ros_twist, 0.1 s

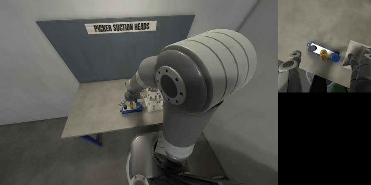R 457 162 171, 31 12 -94, 37 -93 0, 152, tips 0 -89 177, 30 123 158, 0 89 179, -30 124 157. Base. Head -7 52. Camera 15 148 819, 62 -8 -78, -12 -99 0

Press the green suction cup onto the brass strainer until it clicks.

twist: {linear: {x: 0.000, y: 0.001, z: 0.029}, angular: {x: 0.00, y: 0.00, z: 0.04}}
gripper: {position: 0.152}
thumb: {thumb_x: 0.000, thumb_y: 0.042, thumb_z: -0.004}
index: {index_x: 0.000, index_y: 0.000, index_z: 0.000}
middle: {middle_x: 0.000, middle_y: -0.057, middle_z: -0.008}
ring: {ring_x: 0.000, ring_y: 0.000, ring_z: 0.000}
cmd_vel: {linear: {x: 0.000, y: 0.000}, angular: {z: 0.00}}
head: {pan: 0.00, tilt: 0.00}
